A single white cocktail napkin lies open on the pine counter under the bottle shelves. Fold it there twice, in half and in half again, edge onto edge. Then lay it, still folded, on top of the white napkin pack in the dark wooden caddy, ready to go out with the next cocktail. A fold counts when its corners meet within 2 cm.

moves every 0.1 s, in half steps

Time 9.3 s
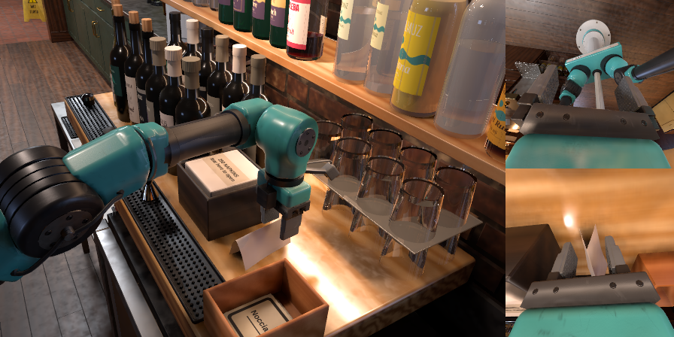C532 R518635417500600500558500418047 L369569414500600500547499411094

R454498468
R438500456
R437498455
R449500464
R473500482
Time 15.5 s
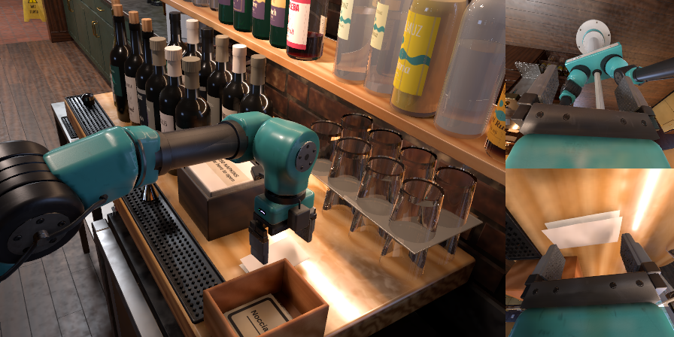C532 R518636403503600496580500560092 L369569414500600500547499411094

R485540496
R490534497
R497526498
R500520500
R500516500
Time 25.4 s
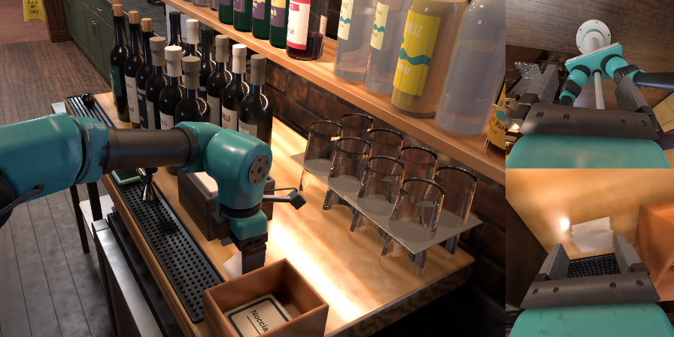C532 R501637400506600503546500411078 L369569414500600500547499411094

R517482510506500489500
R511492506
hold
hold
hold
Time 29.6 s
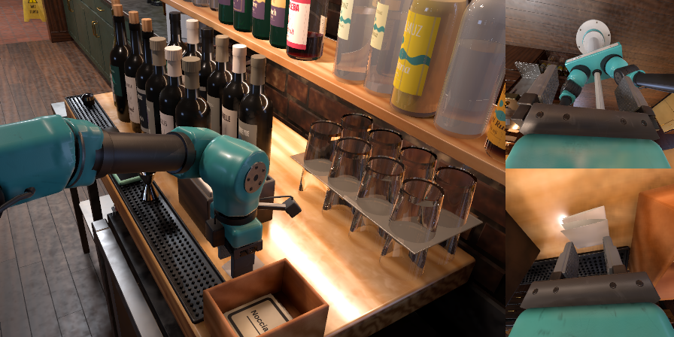C532 R498639396502600501547501412042 L369569414500600500547499411094

R500520500
R500518500
R500516500
R500516500
R500516500
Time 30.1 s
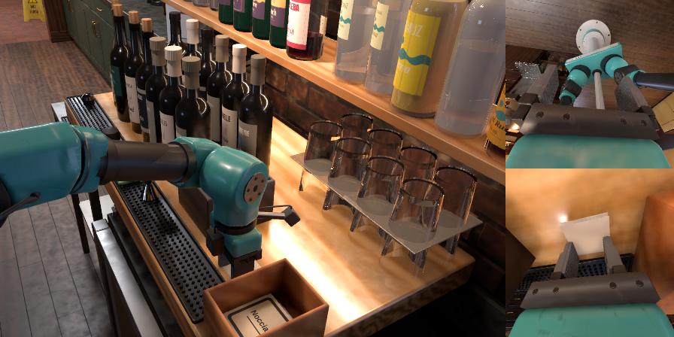C532 R498644396502600501547500412042 L369569414500600500547499411094

R500514500
R500510500
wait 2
R500500500
R500490500
R500478500
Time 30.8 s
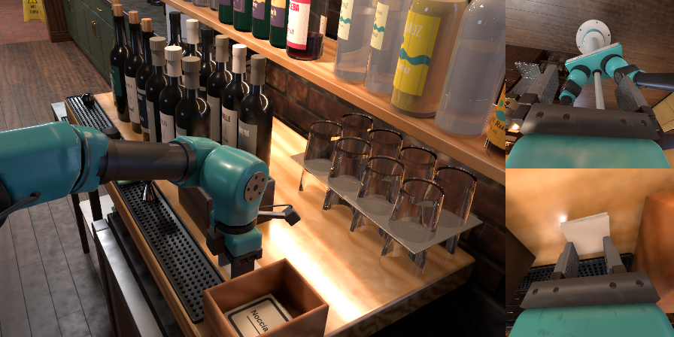C532 R498643395501600501547500412042 L369569414500600500546499411094

R500470500500500500504
R502470501
R506474502501498498512
R514482505502496494500
R518490509503494492516
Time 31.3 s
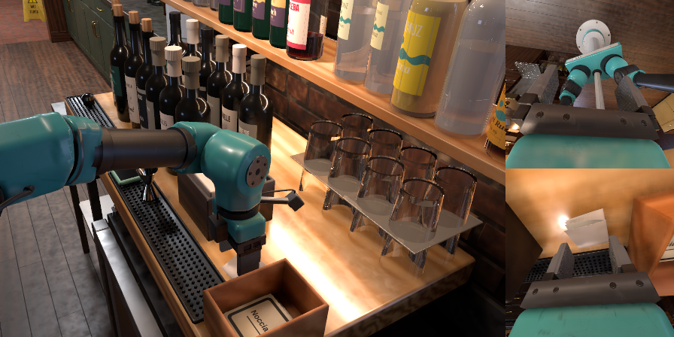C532 R500636396504600502549500413062 L369569414500600500547499411094

R519496512505494494500
R520496510505494494511
R517496508504494495500
R512498507502496497500
hold
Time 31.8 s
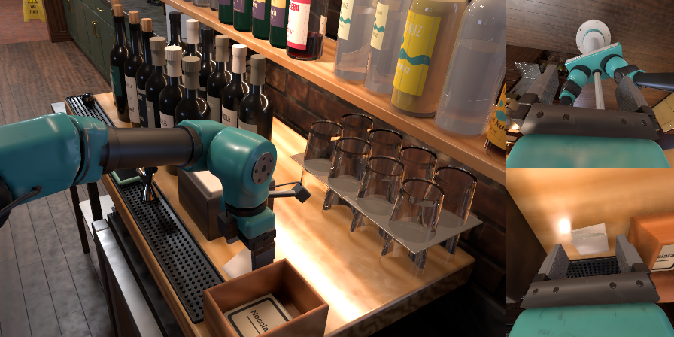C532 R504636399508600506553501415078 L369569414500600500547499411094

hold
hold
R495502496499500502489
R490506493496500505475
R487508490494502508500
R484510491494502508474
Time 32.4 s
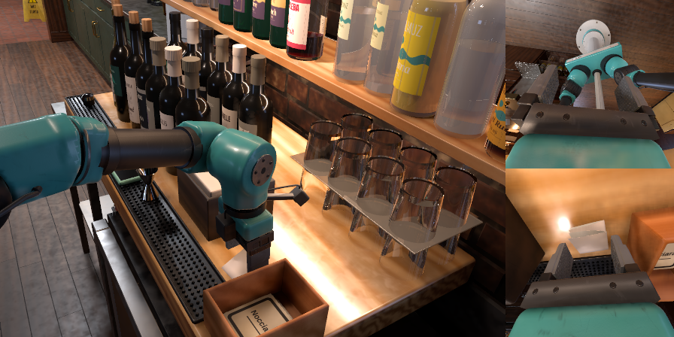C532 R502637397505600503553500415059 L369569414500600500547499411094

R484512491494500508500
R488514493497500508500
R494520495
R498522496499500502500
R500522500
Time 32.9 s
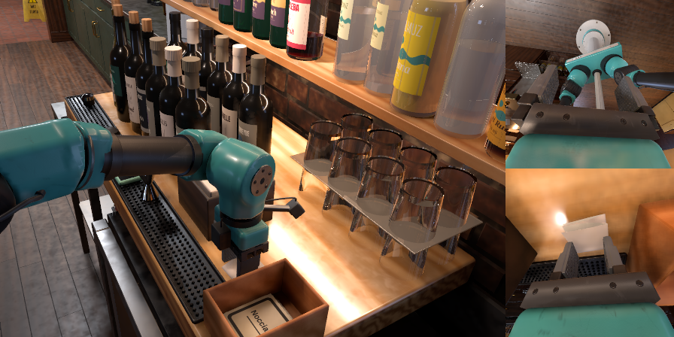C532 R499641396500600500553500415042 L369569414500600500547499411094

R500520500
R500518500
R500514500
R499510502
R499510502500500500496
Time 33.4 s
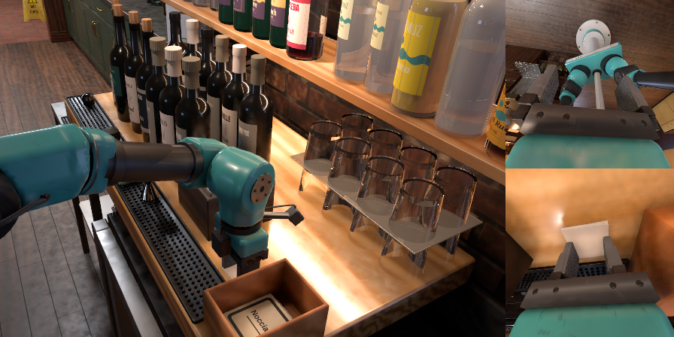C532 R500645396500600500553500415042 L369569414500600500547499411094

hold
R500508500499500502494
hold
R497510500500500500495
R499508502
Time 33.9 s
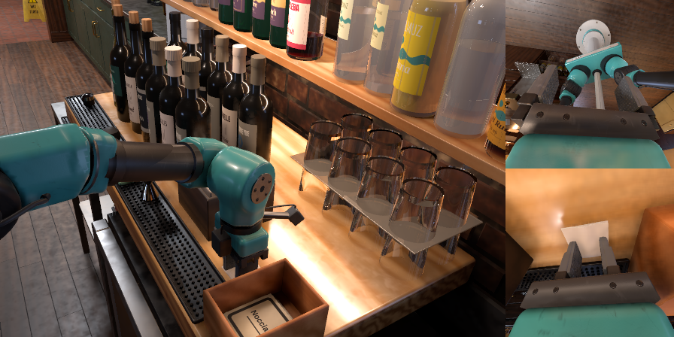C532 R499645396500600500553500415032 L369569414500600500547499411094

hold
R500506500
R500504500
R500502500
R500498500500500500496
R500496500
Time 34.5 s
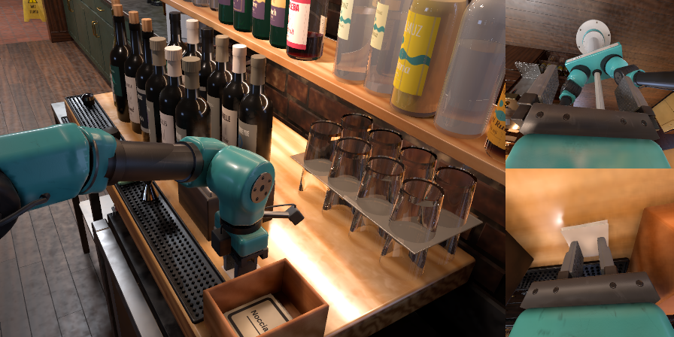C532 R499644396500600500552500415027 L369569414500600500547499411094

R500494500500500500495
R502494501
R502494501
R499496502
R500496500
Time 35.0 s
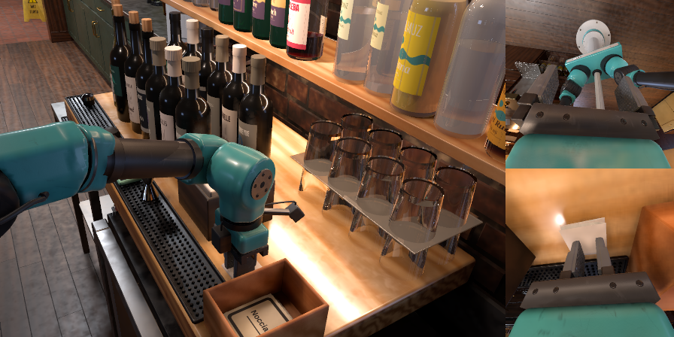C532 R499643396500600500552500415022 L369569414500600500547499411094

R500498500
hold
R500500500500500500510
R500494500
R500488500500500500522
R497488500
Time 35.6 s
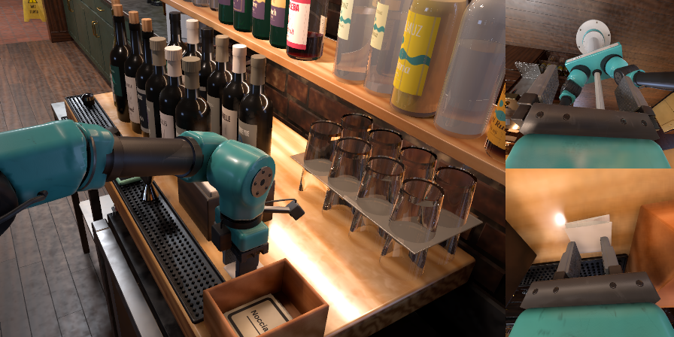C532 R499641396500600500552500415039 L369569414500600500547499411094

R496492499
R496502499
R497512500
R500518500
R500520500
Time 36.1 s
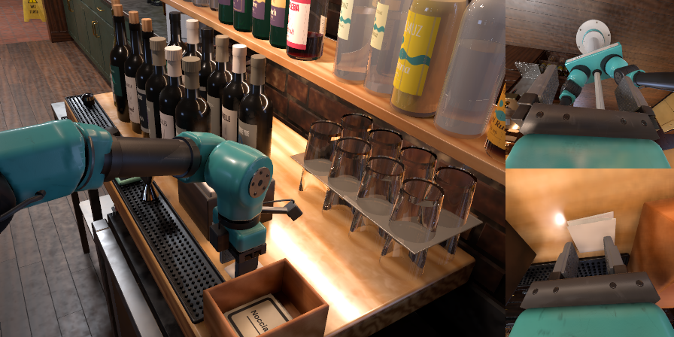C532 R499643396500600500552500415044 L369569414500600500547499411094

R500518500
R500514500
R500512500
R500512500499500502496
R500514500
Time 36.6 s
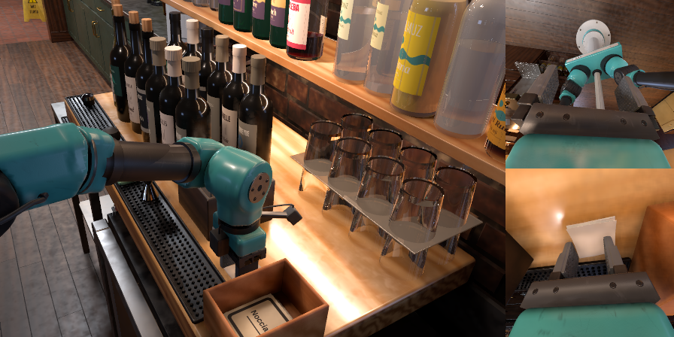C532 R499645396501600499552499415044 L369569414500600500547499411094

R500514500502500501490
hold
R498514503500500503493
R498512503
R498510503500500503494
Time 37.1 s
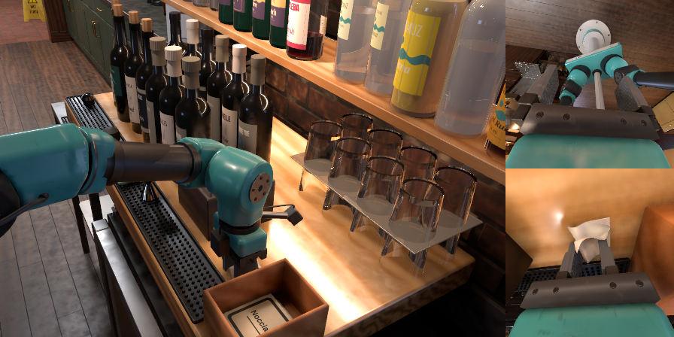C532 R499645396501600499552499415029 L369569414500600500547499411094

hold
hold
R497508500
R497508500502500501500
R498508503502500501497
R498508503502500501496
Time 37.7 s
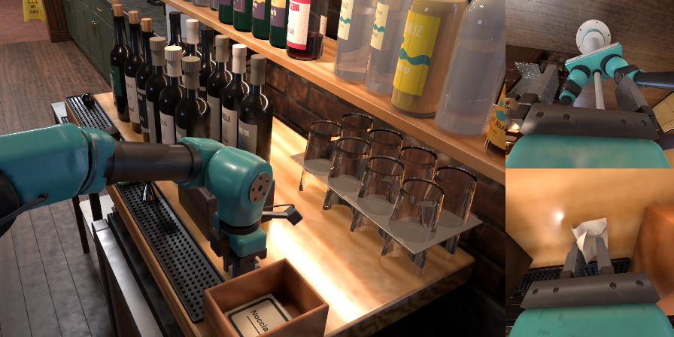C532 R499645396501600500552499415021 L369569414500600500547499411094

hold
hold
R497508500500500503500
hold
hold
R500500500500500500503
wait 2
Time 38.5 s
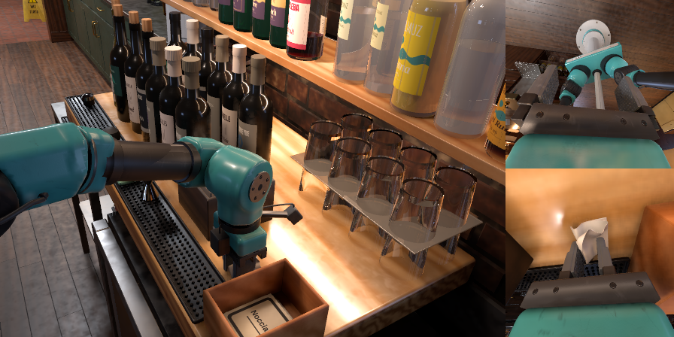C532 R499644396501600499552499415024 L369569414500600500547499411094

hold
hold
R500488500500500500504
R500476500500500500516
R505472504501500498500
R509476504504498495519
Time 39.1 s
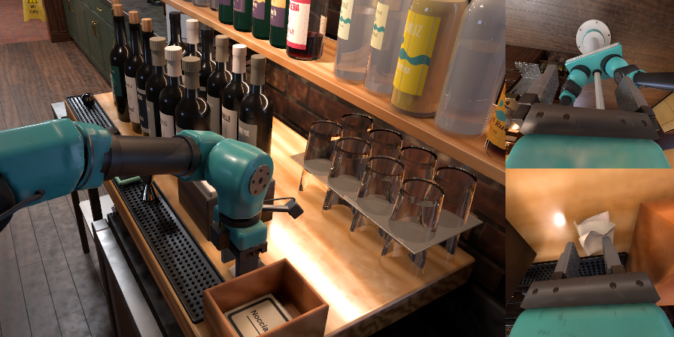C532 R499640396501600500552499415040 L369569414500600500546499411094

R511482506505498494500
R514486508505498494521
R516490509505498494500
R514490508505498494514
R511490506504498495500
